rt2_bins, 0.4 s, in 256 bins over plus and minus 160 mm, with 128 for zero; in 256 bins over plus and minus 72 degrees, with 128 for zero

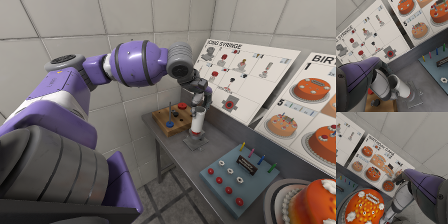R 477 -85 386, 0 0 -100, 100 0 0, 96, tips 15 -12 123, 21 106 124, 4 106 125, -13 107 122. L 465 352 178, -1 1 -100, -99 -13 1, 36, tips 15 -20 124, 24 -73 125, 6 -71 125, -10 -43 55. Base. Head 58 35. Camera 152 75 458, 43 69 -58, 85 -53 0

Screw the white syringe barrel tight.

0 128 128 128 128 128 128 0 128 128 128 128 128 128 128 128 128 128 128 128 129 129 128 128 127 51 198 128 128 128 128 128 128 128 128 128 128 128 128 128 128 128 128 128
